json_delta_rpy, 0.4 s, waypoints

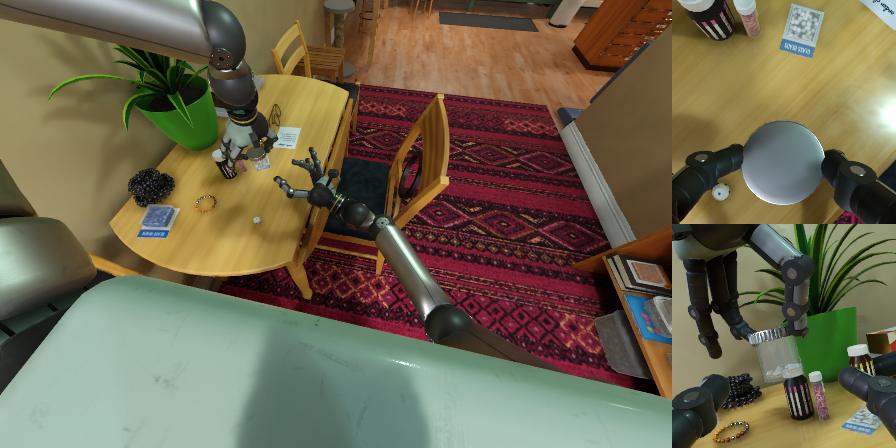R 537 243 137, 26 91 31, 96 -23 -15, 69, tips 0 -44 145, 23 103 129, 0 43 147, -23 103 129. L 552 335 178, 25 22 -94, 66 -75 0, 44, tips 0 31 144, 23 -78 144, 0 -30 146, -23 -78 144. Camera 121 16 606, 50 11 -86, 21 -98 0

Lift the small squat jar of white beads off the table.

{"right": {"position": {"x": -0.2, "y": 0.1, "z": 0.3}, "thumb": {"thumb_x": 0.0, "thumb_y": -0.6, "thumb_z": 0.1}, "index": {"index_x": 0.0, "index_y": 0.1, "index_z": -0.1}, "middle": {"middle_x": 0.0, "middle_y": 0.5, "middle_z": -0.1}, "ring": {"ring_x": 0.0, "ring_y": 0.1, "ring_z": -0.1}}, "left": {"position": {"x": 5.9, "y": -17.4, "z": 1.9}, "rotation": {"roll": 0.1, "pitch": -0.3, "yaw": 3.9}, "grip": 0.23, "thumb": {"thumb_x": 0.0, "thumb_y": -34.1, "thumb_z": -13.6}, "index": {"index_x": 0.0, "index_y": 0.3, "index_z": 0.1}, "middle": {"middle_x": 0.0, "middle_y": 49.4, "middle_z": -26.0}, "ring": {"ring_x": 0.0, "ring_y": 0.3, "ring_z": 0.1}}}
